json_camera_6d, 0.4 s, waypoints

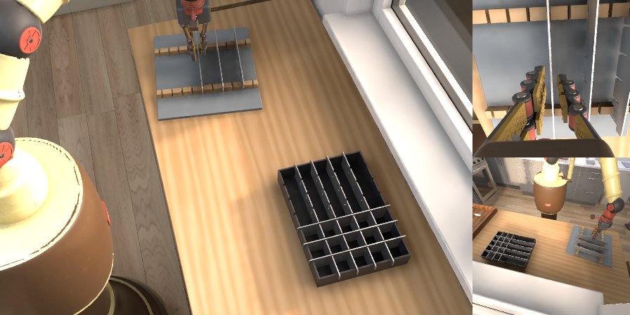R -113 -316 1696, 3 59 81, 99 -11 5, 16. Base. Camera 1284, -3 -58 -81
{"arm": {"position": [-0.113, -0.316, 1.696], "rotation": [-0.116, -0.802, 0.585, 0.993, -0.110, 0.045], "gripper": 0.016}, "base": [0.000, 0.000, 0.000]}

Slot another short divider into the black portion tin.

{"arm": {"position": [-0.112, -0.305, 1.711], "rotation": [-0.116, -0.803, 0.585, 0.993, -0.110, 0.045], "gripper": 0.016}, "base": [0.000, 0.000, 0.000]}
